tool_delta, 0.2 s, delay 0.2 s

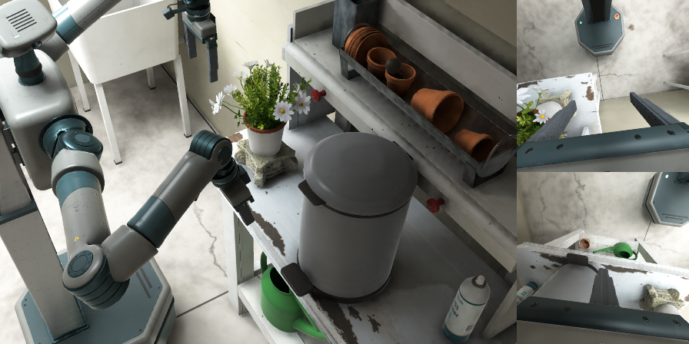R -29 1082 889, 28 96 8, -50 7 86, 0. L -169 1021 1427, 0 100 0, -51 0 86, 128. Camera 1280, 0 72 69, 100 0 0

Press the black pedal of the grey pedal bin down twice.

R495416575509466500501 L500500500500500500500
